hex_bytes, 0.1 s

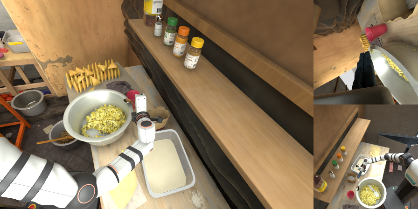R -27 561 457, -22 41 89, 10 91 -39, 0. Camera 775, 9 76 65, 99 -12 0

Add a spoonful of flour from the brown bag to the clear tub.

8107E47EF85982D825FF3
